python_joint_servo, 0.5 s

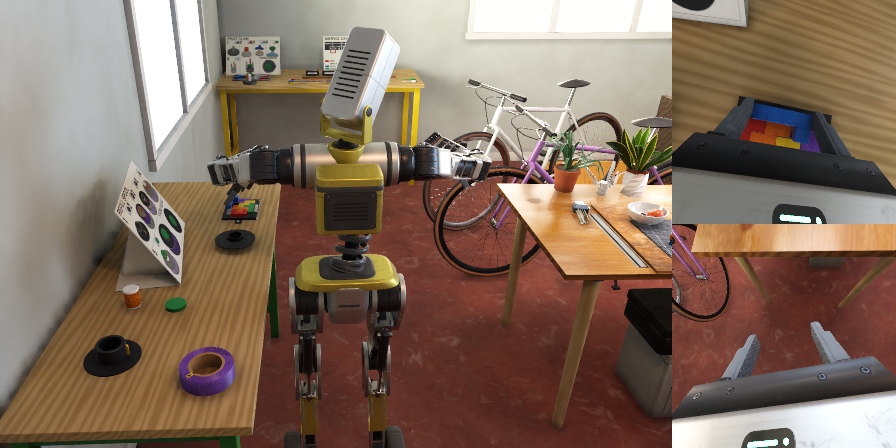R joints 62 51 -63 72 -144 90 92, 547 -491 115, 16 -57 -81, -96 -27 0, 72. L joints 65 35 -73 60 -142 96 113, 556 401 65, 2 59 -81, 100 -3 0, 80. Torso joints 448. Base. Camera -1432 131 951, 89 -6 -45, -7 -100 0
right.servo_j([1.083, 0.883, -1.102, 1.257, -2.514, 1.577, 1.609])
right.gripper.move(0.072)
left.servo_j([1.135, 0.604, -1.269, 1.051, -2.486, 1.682, 1.968])
left.gripper.move(0.080)
torso.move(0.448)
base.move(0.000, 0.000, 0.000)

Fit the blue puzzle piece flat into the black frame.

left.servo_j([1.139, 0.596, -1.302, 1.026, -2.469, 1.655, 1.981])
left.gripper.move(0.071)
